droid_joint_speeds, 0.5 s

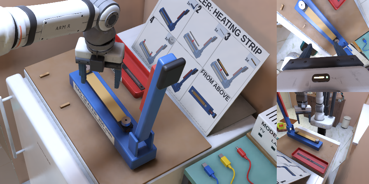R joints -6 15 96 0 69 146, 558 51 205, 0 0 -100, 65 -76 0, 75. Torso joints 430. Base. Camera 73 -575 1077, 46 46 -76, 75 -66 6

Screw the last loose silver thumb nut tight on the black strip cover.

done
